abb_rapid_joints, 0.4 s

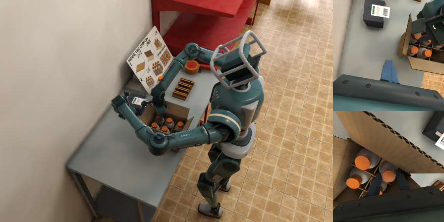R joints 106 -8 -118 76 115 -66 31, 435 95 1012, -1 0 -100, 68 -73 -1, 38. L joints 97 44 -91 74 -69 85 -62, 551 229 1117, -1 -34 -94, -100 4 -1, 0. Torso joints 483. Base. Camera -48 1089 2432, 25 -58 -78, -92 -39 -1
T_ROB_R: MoveAbsJ [106.2,-7.9,-117.9,76.2,115.1,-66.1,31.4], vmax, fine, tool0;
T_ROB_R: g_MoveTo 38.0;
T_ROB_L: MoveAbsJ [97.0,44.5,-91.3,74.3,-68.7,85.2,-62.2], vmax, fine, tool0;
T_ROB_L: g_MoveTo 0.0;
Set_torso [482.5];
Set_base [0.0,0.0,0.0];

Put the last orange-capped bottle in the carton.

T_ROB_R: MoveAbsJ [107.5,-7.4,-116.6,76.8,115.7,-67.5,31.6], vmax, fine, tool0;
T_ROB_L: MoveAbsJ [97.0,44.5,-91.3,74.4,-68.7,85.2,-62.2], vmax, fine, tool0;
Set_base [-0.1,0.2,0.0];
